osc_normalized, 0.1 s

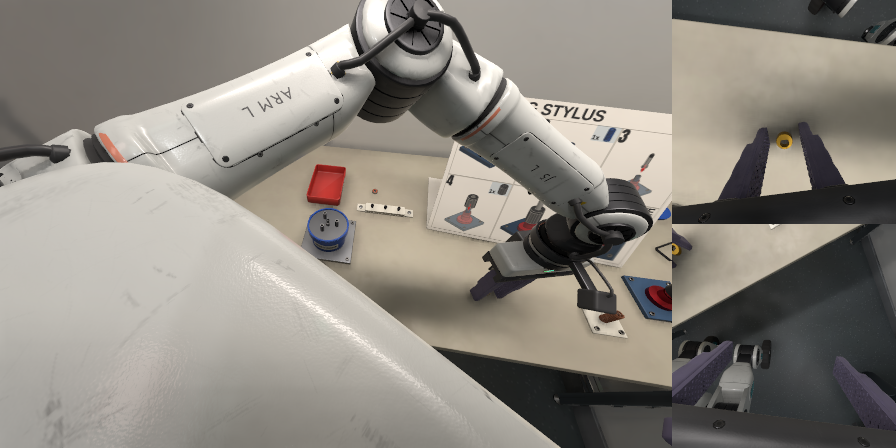R 319 -299 178, 0 0 -100, -7 -100 0, 128. L 461 -78 13, 0 0 -100, -72 69 0, 38. Base. Head 40 54. Camera 126 47 487, 45 38 -81, 65 -76 0

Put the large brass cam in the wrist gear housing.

[0.001, 0.000, 0.002, 0.000, 0.000, 0.000, -1.00, 0.000, 0.000, 0.000, 0.000, 0.000, 0.000, 1.00, 0.000, 0.000, 0.000, 0.000, 0.000]
